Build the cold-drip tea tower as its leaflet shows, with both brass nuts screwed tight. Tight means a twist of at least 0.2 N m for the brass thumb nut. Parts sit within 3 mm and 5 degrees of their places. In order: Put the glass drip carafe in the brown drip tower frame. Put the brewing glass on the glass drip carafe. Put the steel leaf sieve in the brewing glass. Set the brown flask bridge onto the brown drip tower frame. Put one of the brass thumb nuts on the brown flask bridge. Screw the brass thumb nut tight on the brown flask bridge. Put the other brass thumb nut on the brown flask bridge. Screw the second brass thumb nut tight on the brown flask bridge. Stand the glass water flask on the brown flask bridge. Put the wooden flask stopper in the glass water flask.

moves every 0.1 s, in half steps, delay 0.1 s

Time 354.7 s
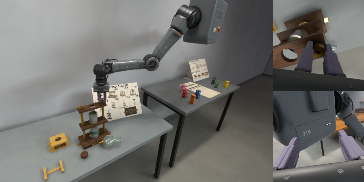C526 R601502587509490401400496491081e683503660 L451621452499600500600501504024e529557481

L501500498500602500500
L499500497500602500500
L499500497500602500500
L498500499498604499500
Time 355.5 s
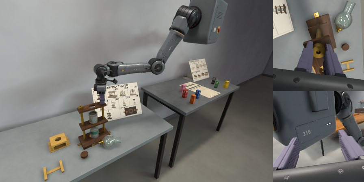C526 R601502587509490401400496491081e683503660 L452621451500600501495501400024e538561477

L498500499500602500500
L498500499499604502500
L498500499499604502500
L498500499500602500500
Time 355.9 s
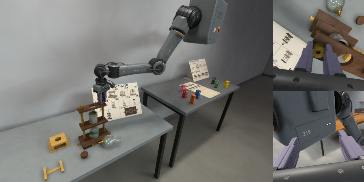C526 R601502587509490401400496491081e683503660 L451621451501600500426501433024e538561476

L497500501500602500500
L497500501500602500500
L497500501500602500500
L497500501500602500500
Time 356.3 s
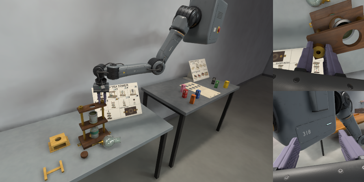C526 R601502587509490401400496491081e683503660 L451621451501600500400501504024e536560473

L497500501500602500500
L499500502500602500500
L499500502500602500500
L500500500500600500500e485486477
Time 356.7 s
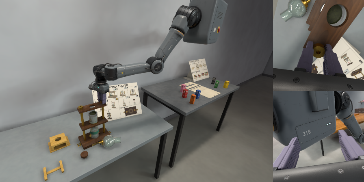C526 R601502587509490401400496491081e683503660 L451621451500600499425501566024e534558470

L500500500500600500500
L499500502500602500500
L499500502500602500500
L500500500500600500510e485474465
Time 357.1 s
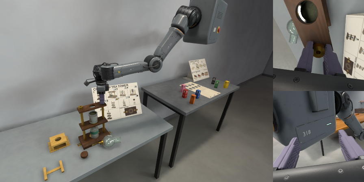C526 R601502587509490401400496491081e683503660 L451621451500600499504501600024e529553461

L500500500500600500500
L500500500500592500500e488478470
L500500500500556500500
L500500500500512500500
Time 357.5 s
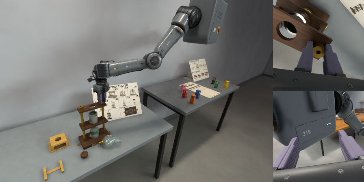C526 R601502587509490401400496491081e683503660 L451621452500600500560500580029e527549456

L500500500500456500500
L500500500500412500500e510520531
L499502502500394500500
L499502502500392500500
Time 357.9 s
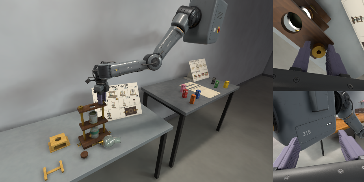C526 R601502587509490401400496491081e683502660 L451621452500600500512500599034e529552461

L501500498500392500500e519528541
L501498498500392500500
L501500503500392500500
L500500500498392499500
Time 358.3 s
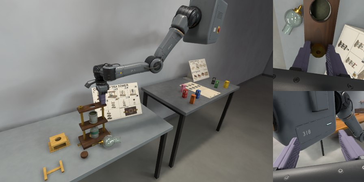C526 R601502587509490401400496491081e683503660 L451621452500600501434499575034e533557469

L500500500498392499500
L500500500500394500500
L500502500500394500500
L500500500498394499500
